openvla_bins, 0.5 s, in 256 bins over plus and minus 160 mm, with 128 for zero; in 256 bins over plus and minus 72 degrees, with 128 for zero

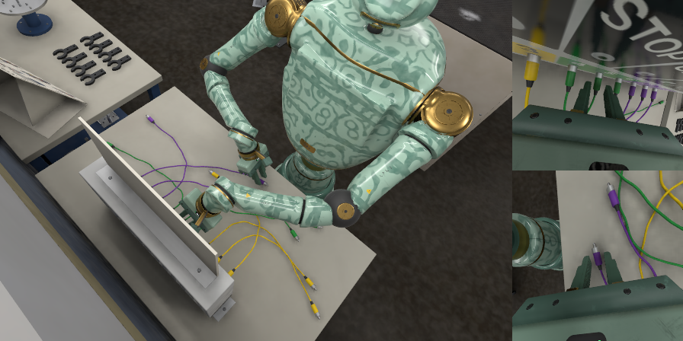R 16 26 1083, 27 66 70, -56 70 -45, 25. L -210 149 911, -62 43 65, -63 -77 -10, 24. Base. Camera 982, 9 -49 -87

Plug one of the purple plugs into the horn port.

128 133 136 128 126 126 0 181 91 128 120 145 148 56 128 128 128
